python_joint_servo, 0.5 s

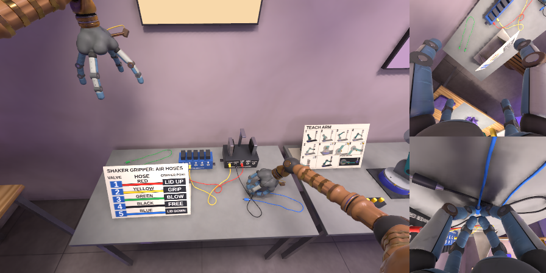R joints 69 55 -106 79 94 -61 -128, 627 -295 31, 2 57 -82, -68 61 41, 14, tips 0 -19 179, 18 2 178, 0 15 176, -15 0 177. L joints 46 106 -78 76 -77 105 -56, 765 334 658, 0 0 -100, 0 -100 0, 195, tips 0 110 179, 110 0 179, 0 -110 179, -110 0 179. Torso joints 516. Base. Camera 120 -3 964, 72 -3 -70, -4 -100 0
right.servo_j([1.200, 0.953, -1.849, 1.371, 1.633, -1.060, -2.233])
right.gripper.move(0.014)
right.move_thumb(0.000, -0.019, 0.179)
right.move_index(0.018, 0.002, 0.178)
right.move_middle(0.000, 0.015, 0.176)
right.move_ring(-0.015, 0.000, 0.177)
left.servo_j([0.805, 1.855, -1.362, 1.330, -1.337, 1.832, -0.984])
left.gripper.move(0.195)
left.move_thumb(0.000, 0.110, 0.179)
left.move_index(0.110, 0.000, 0.179)
left.move_middle(0.000, -0.110, 0.179)
left.move_ring(-0.110, 0.000, 0.179)
torso.move(0.516)
base.move(0.000, 0.000, 0.000)

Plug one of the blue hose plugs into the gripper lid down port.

right.servo_j([1.235, 0.951, -1.850, 1.413, 1.602, -0.981, -2.081])
right.gripper.move(0.012)
right.move_thumb(0.000, -0.016, 0.177)
right.move_index(0.015, 0.000, 0.177)
